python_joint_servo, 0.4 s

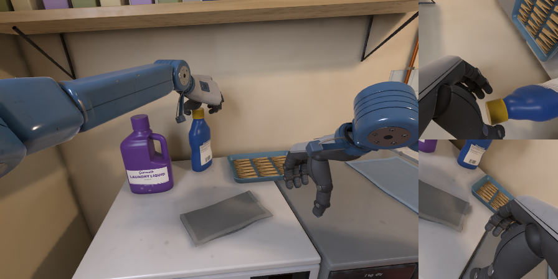R joints 34 26 -66 112 8 -83 62, 620 4 119, 1 0 -100, 99 13 1, 85, tips 22 13 177, 30 120 178, 5 120 178, -18 121 173, -39 124 155. L joints 48 36 -50 78 53 -31 -64, 994 255 262, 79 22 -58, -27 96 0, 72, tips 21 -20 176, 30 -113 178, 5 -113 178, -18 -114 173, -39 -117 155. Torso joints 617. Camera 206 256 471, 92 -4 -39, -6 -100 -6
right.servo_j([0.586, 0.452, -1.146, 1.960, 0.145, -1.448, 1.077])
right.gripper.move(0.085)
right.move_thumb(0.022, 0.013, 0.177)
right.move_index(0.030, 0.120, 0.178)
right.move_middle(0.005, 0.120, 0.178)
right.move_ring(-0.018, 0.121, 0.173)
right.move_little(-0.039, 0.124, 0.155)
left.servo_j([0.840, 0.624, -0.867, 1.355, 0.917, -0.539, -1.120])
left.gripper.move(0.072)
left.move_thumb(0.021, -0.020, 0.176)
left.move_index(0.030, -0.113, 0.178)
left.move_middle(0.005, -0.113, 0.178)
left.move_ring(-0.018, -0.114, 0.173)
left.move_little(-0.039, -0.117, 0.155)
torso.move(0.617)

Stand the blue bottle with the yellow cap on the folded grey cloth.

right.servo_j([0.586, 0.452, -1.146, 1.962, 0.145, -1.448, 1.077])
right.gripper.move(0.086)
right.move_index(0.030, 0.121, 0.178)
right.move_middle(0.005, 0.119, 0.178)
left.servo_j([0.869, 0.594, -0.894, 1.254, 0.998, -0.491, -1.213])
left.gripper.move(0.053)
left.move_thumb(0.022, -0.029, 0.176)
left.move_index(0.030, -0.107, 0.178)
left.move_middle(0.005, -0.109, 0.177)
left.move_ring(-0.018, -0.111, 0.173)
left.move_little(-0.039, -0.114, 0.155)
